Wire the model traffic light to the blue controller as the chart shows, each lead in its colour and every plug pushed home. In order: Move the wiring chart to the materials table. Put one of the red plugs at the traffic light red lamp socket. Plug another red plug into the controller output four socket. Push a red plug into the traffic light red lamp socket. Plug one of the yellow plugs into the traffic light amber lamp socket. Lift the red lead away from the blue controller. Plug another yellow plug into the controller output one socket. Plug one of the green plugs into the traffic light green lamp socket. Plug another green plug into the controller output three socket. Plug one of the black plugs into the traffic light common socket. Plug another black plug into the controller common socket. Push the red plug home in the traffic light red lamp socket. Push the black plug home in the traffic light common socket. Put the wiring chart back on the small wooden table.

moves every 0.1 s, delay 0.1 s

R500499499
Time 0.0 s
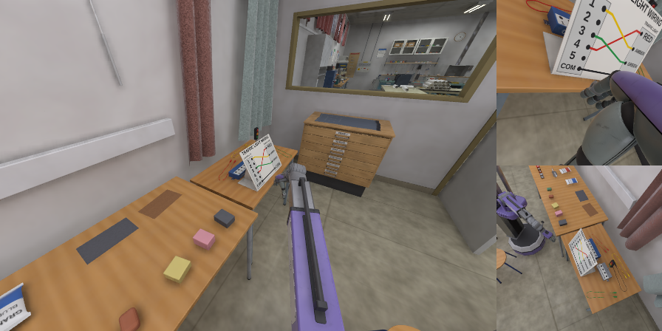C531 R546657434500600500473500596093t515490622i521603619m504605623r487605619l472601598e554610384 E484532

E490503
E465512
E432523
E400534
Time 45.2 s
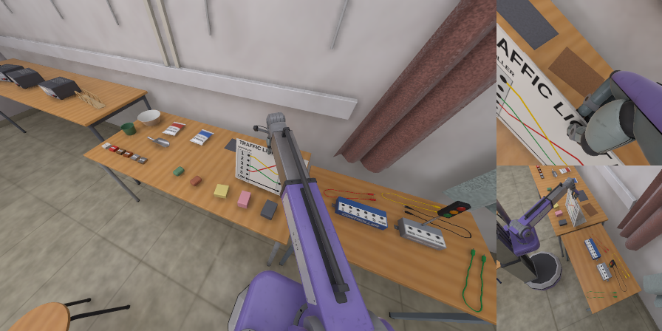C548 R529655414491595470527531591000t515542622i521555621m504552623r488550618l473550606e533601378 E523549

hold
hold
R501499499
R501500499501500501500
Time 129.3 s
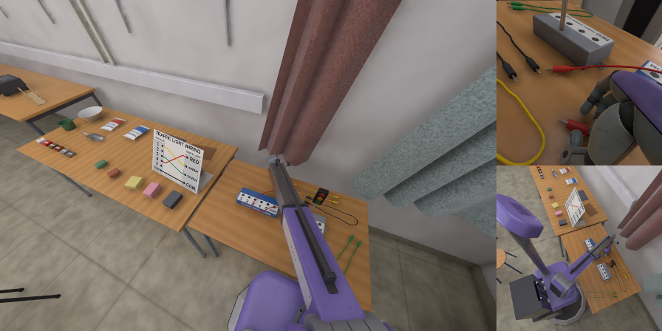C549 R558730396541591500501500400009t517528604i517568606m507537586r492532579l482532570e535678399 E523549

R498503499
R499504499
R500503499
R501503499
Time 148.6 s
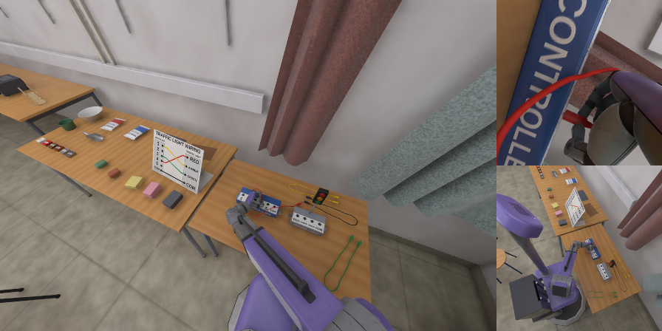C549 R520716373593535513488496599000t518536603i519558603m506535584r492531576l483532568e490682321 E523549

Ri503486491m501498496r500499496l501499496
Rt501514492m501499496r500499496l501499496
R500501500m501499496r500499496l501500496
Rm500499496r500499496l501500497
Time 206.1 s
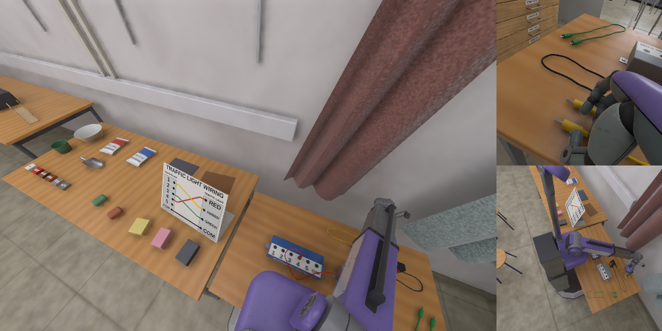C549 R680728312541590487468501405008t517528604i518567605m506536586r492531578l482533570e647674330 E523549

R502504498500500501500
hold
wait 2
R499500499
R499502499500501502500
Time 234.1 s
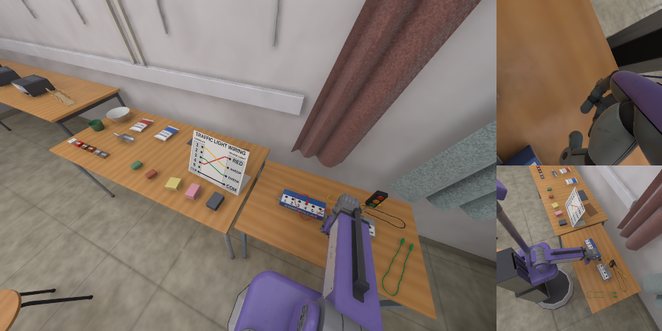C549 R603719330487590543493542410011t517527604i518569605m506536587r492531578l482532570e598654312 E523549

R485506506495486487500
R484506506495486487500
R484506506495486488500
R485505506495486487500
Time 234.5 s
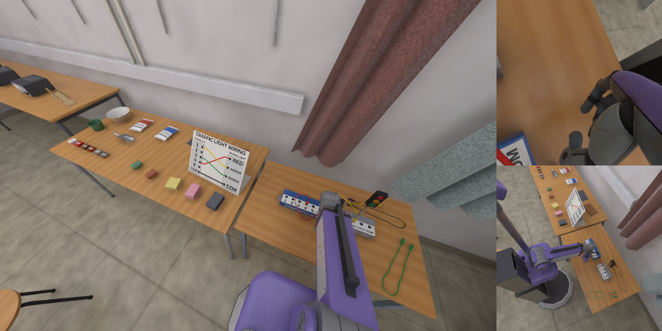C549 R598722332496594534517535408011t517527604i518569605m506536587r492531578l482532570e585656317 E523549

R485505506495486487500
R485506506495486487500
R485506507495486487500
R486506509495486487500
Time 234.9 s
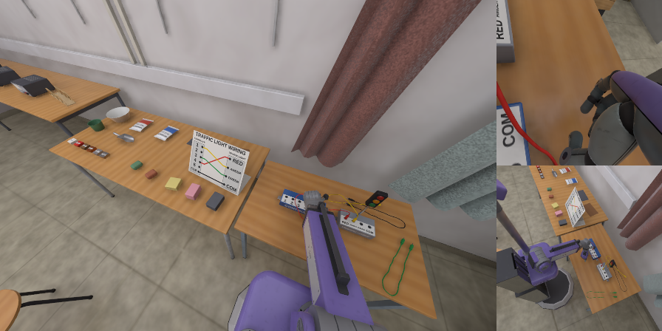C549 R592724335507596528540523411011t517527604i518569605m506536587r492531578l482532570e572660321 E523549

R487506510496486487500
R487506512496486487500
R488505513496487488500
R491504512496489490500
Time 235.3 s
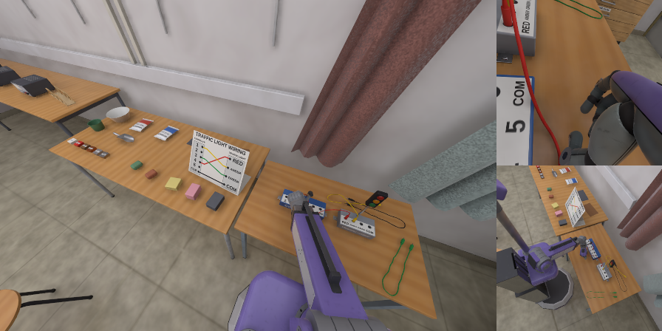C549 R587727339519595525559509420011t517527604i518569605m506536587r492531578l482532570e559666324 E523549

R494503510497492492500
R497502506
hold
R500499499500500500500
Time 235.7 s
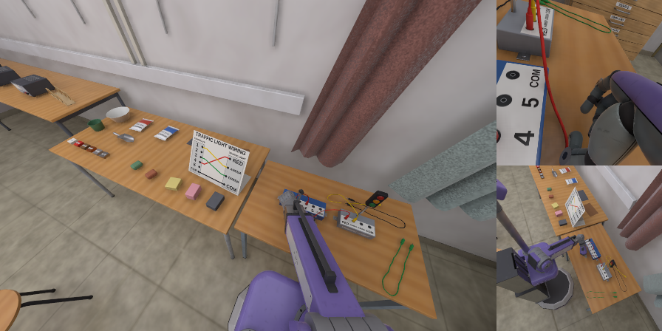C549 R585728342525594523566500425011t517527604i518569605m506536587r492531578l482532570e552670327 E523549

hold
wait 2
R501500499
R502500499
hold
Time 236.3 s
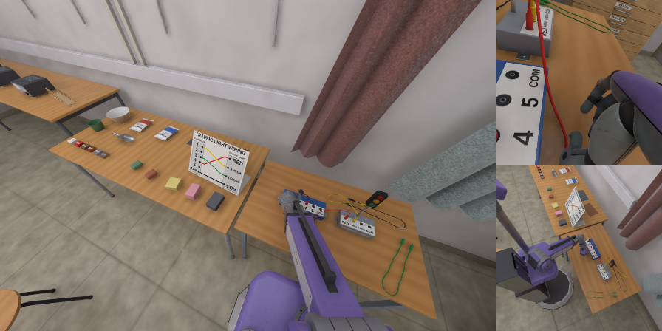C549 R585728342525594523566500425011t517527604i518569605m506536587r492531578l482532570e552670327 E523549

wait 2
R501500499500499500500
R503502501500498500500
R504503502500497500500
R504504503500497500500
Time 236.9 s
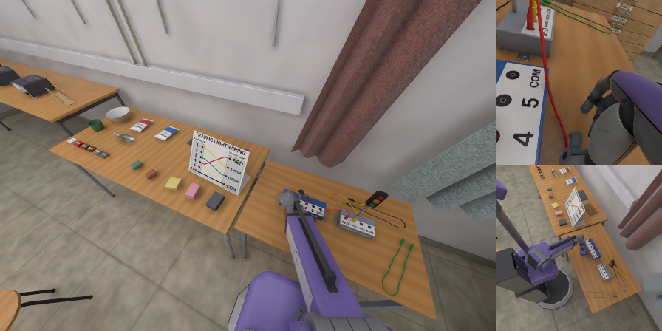C549 R586728342525594523567500426011t517527604i518569605m506536587r492531578l482532570e552671326 E523549

R504503503500497500500
R504503503500497500500
R504503503500497500500
R504504502500497500500
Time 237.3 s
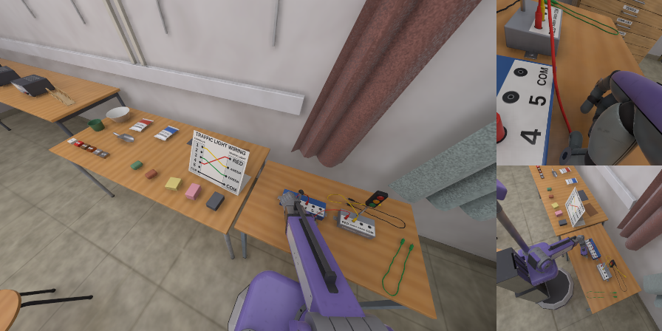C549 R587730344524594524570500429011t517527604i518569605m506536587r492531578l482532570e553672327 E523549

R504504502
R504504502500498500500
R503504502500498500500
R502505501
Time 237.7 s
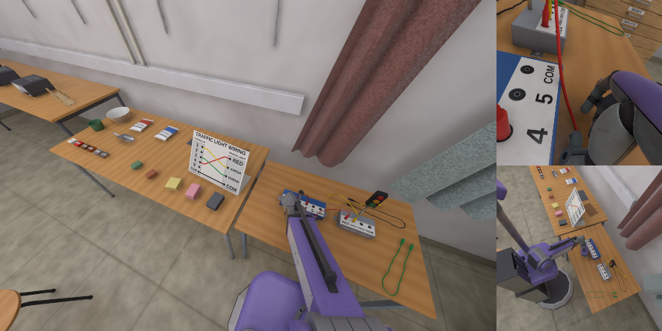C549 R588732345524594525572500431011t517527604i518569605m506536587r492531578l482532570e554674327 E523549

R501506500
R501506499
R501505499
R501504499
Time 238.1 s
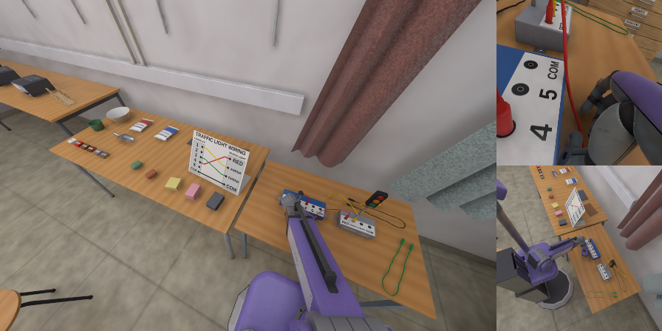C549 R589734345523594525573500432011t517527604i518569605m506536587r492531578l482532570e554676327 E523549

hold
R500501500
hold
hold
R501500499
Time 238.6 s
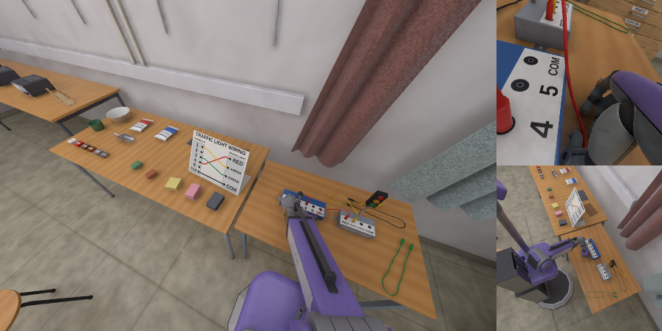C549 R589735345523594525573500432011t517527604i518569605m506536587r492531578l482532570e554677327 E523549

Ri499500500
Rt501503500i500498500
Rt500505500i500496500
hold
Rt500503500i500496500
Rt500502500i500496500
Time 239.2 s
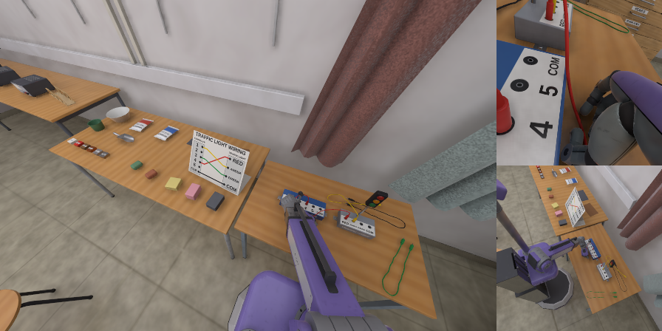C549 R589735345523594525573500432005t517531604i518565605m506536587r492531578l482532570e554677327 E523549

Ri500496500
Rt500502500i501495499
Rt500503500i501495499
Rt500503500i501495499
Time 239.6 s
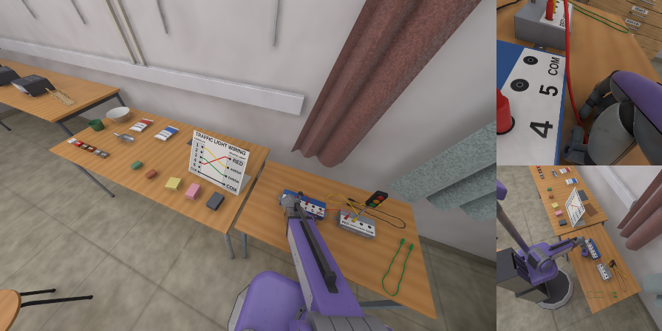C549 R589735345523594525573500432000t517533604i519560604m506536587r492531578l482532570e554677327 E523549

Rt500503500i500495499
Rt500503500i500495499
Rt500503500i501495499
Rt500503500i501495498
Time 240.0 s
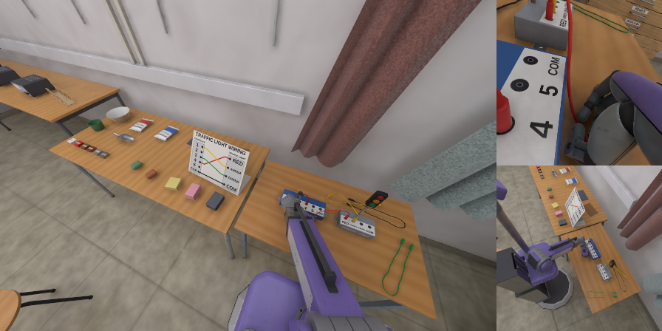C549 R589735345523594525573500432000t517537604i519555603m506536587r492531578l482532570e554677327 E523549

Rt500504500i501495498
R500497500t500504500
R500495500
R500492499t500504499
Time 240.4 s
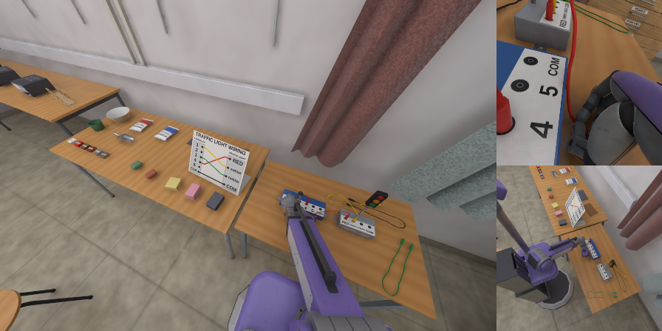C549 R589735345523594525573500432000t517539605i520551603m506536587r492531578l482532570e554677327 E523549

R500489498t500504499
R500486498
R501485498t500504499
R501489498
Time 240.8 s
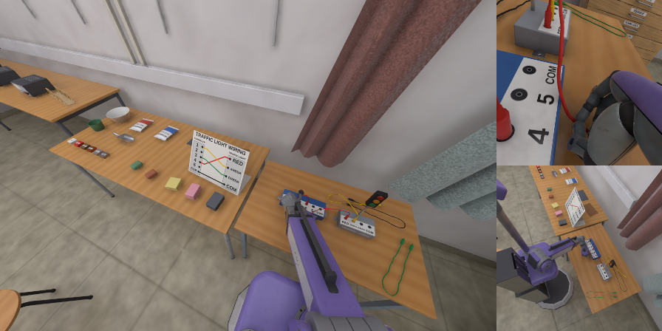C549 R589731345523594525573500432000t517540605i520551603m506536587r492531578l482532570e554673327 E523549

hold
hold
Rt501500498
Rt501503496i500498497m500499497r500500497l500500499
R502498499t501503496r500499497l500500498
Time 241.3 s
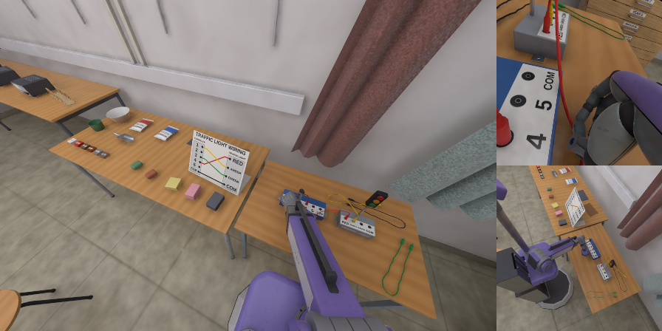C549 R589729345523594525573500432000t517540605i520551603m506536587r492531578l482532570e554671326 E523549

R504495497t500498499i499505500m500499498r500500498l500500499
R508490495t499489501i498514503m500500501r500500501l500500502
R513486494t499486502i497517504m500501503l500501502
R517483497t500488502i498514503l500501502
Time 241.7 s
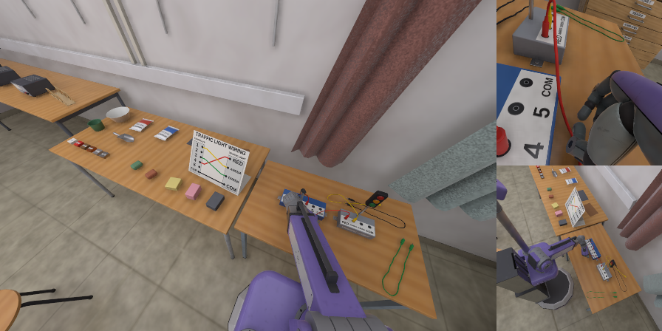C549 R590726343523594525573500432000t517535604i519559603m506535585r492531577l482532569e555670325 E523549

R520484504t501493501
R520488510t501497499l500500501
R519493513
R515496513
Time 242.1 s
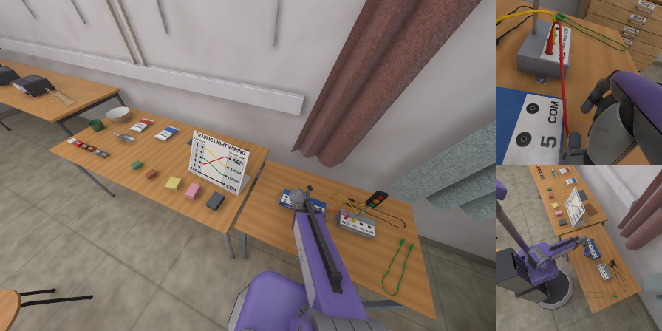C549 R598721345523594525573500432012t517526605i517570605m506536587r492531578l482532570e561665326 E523549

R512498511
R509499507
R505499503
hold
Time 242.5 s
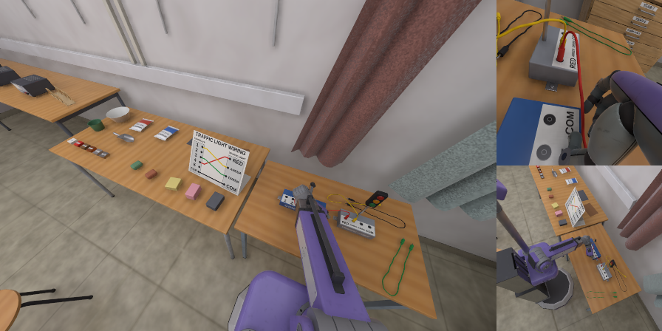C549 R602720349523594525573500432012t517526604i517570605m506536587r492531578l482532570e564665330 E523549

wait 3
R502501501
R503503502
hold
hold
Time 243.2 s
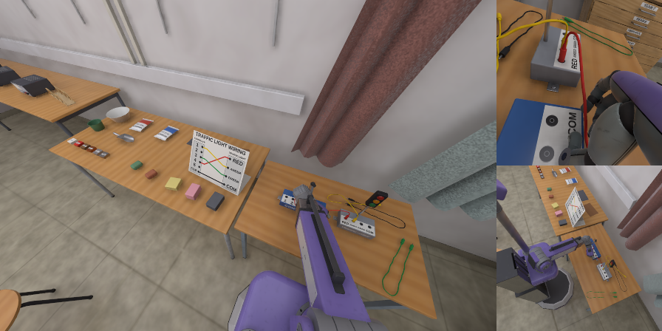C549 R602721350523594525573500432012t517526604i517570605m506536587r492531578l482532570e565665331 E523549

hold
Rt500502500i500498500
Rt500505500i500495500
hold
Ri501495499
Rt500502500i501495499
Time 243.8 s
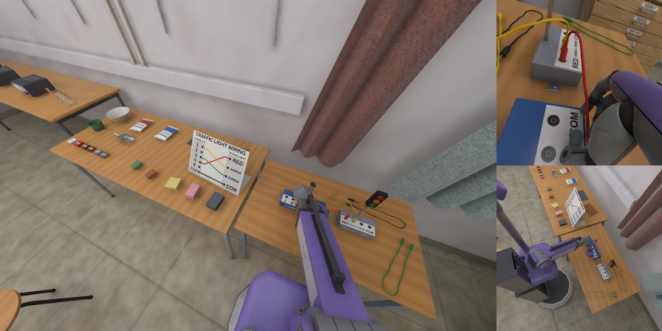C549 R603721350523594525573500432007t517529604i518566606m506536587r492531578l482532570e565665331 E523549

Ri501495499
Rt500502500i501495499
Rt500503500i500495499
Rt500504500i500495499
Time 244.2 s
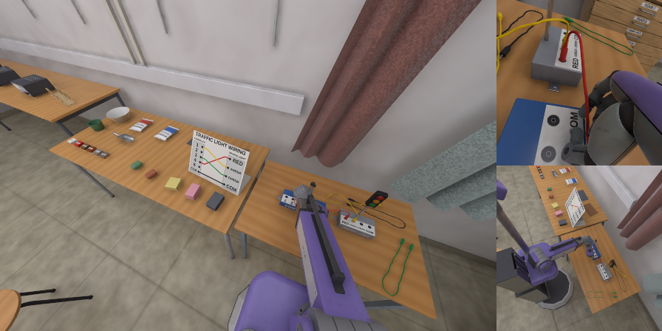C549 R603721350523594525573500432002t517531604i519560604m506536587r492531578l482532570e565665331 E523549

Rt500504500i500495499
Rt500504500i501495499
Rt500504500
Rt500504500i501496499
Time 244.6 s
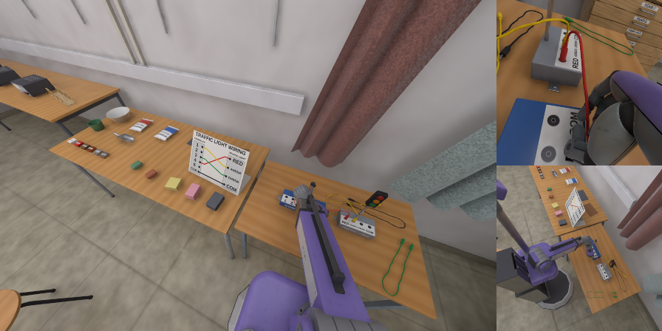C549 R603721350523594525573500432000t517536604i519555603m507536587r492531578l482532570e565665331 E523549

Ri500496498
Rt500503500i500497499
Rt500504499
hold
Rt500504499
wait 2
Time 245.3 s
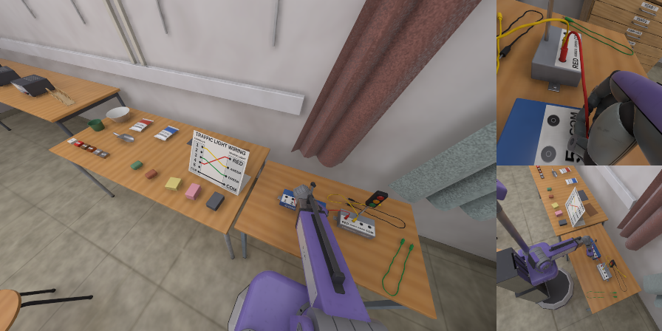C549 R603721350523594525573500432000t517541605i520552603m507536587r492531578l482532570e565665331 E523549

hold
Rt501504499
hold
Rt501499499i501499499
Rt501501497i501496497m500500499r500500499l501500500
Rt501503496i501495496m500498496r500499496l501499496
R500496501l502499496
R499490502m500498496r500499496
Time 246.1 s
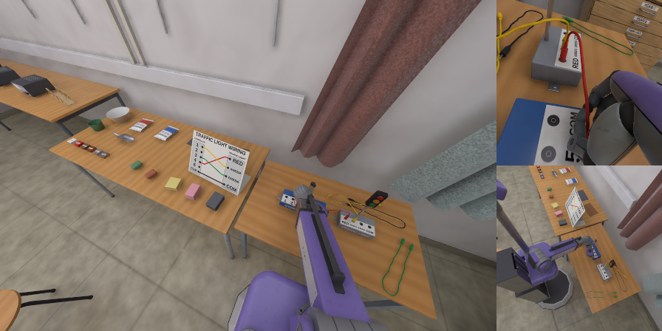C549 R603721350523594525573500432000t517540604i520550602m507535585r492531576l482532568e565665331 E523549

R498481503m500498496r500499496l501499496
R498472504m500498496r500499496l501499496
R498467506m500499496r500499496
R497466508m500499496r500499496l501500497
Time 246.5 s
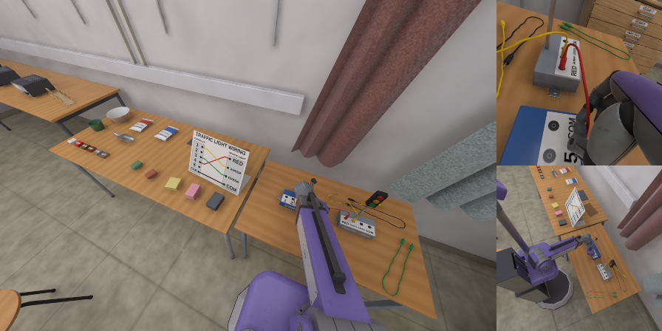C549 R602713352523594525573500432000t517540604i520550601m507533580r492529572l483530563e565660332 E523549

R496466509m500499496r500499496
R495467510m500499496r500499496
R496467512m500500497l500501498
R496467513m500500497r500500497
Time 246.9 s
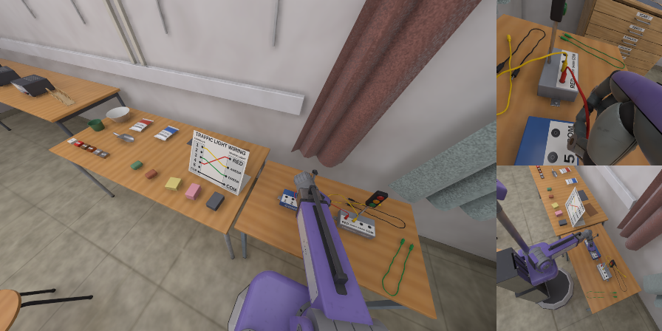C549 R600700356523594525573500432000t517540604i520550601m507532575r492528568l484530560e563649335 E523549

R497468513
R497468513m500500498
R500470516r499501498
R503473520
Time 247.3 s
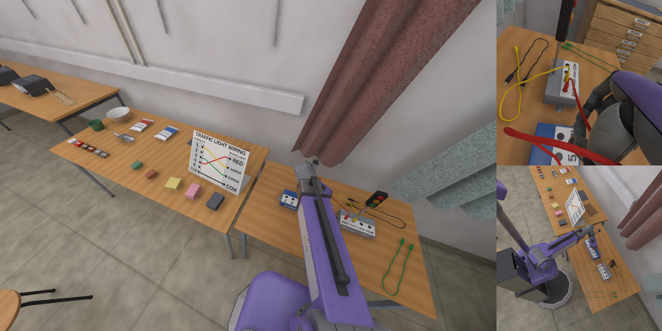C549 R599688361523594525573500432000t517540604i520550602m507532573r492529567l483531559e562639339 E523549

R505476524
R505476525
R504477523r500500498
R503480518
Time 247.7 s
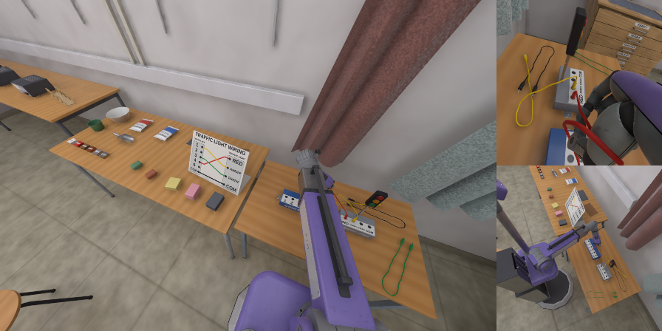C549 R601679370523594524573500432000t518542604i519554604m507533573r492529566l483531558e564632348 E523549

R500485513
hold
hold
hold
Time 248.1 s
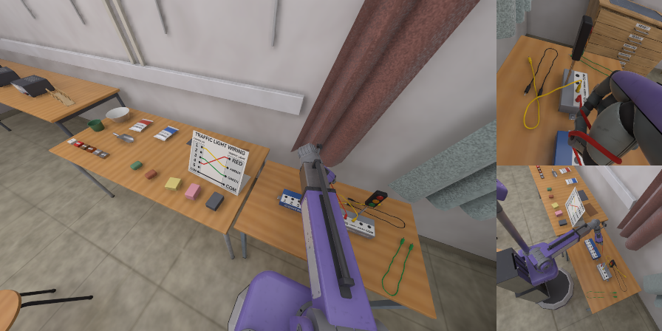C549 R602677373522594525573501431000t519545602i518558607m507534574r492529566l483531558e565629352 E523549

hold
hold
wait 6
R498497501
R501501499
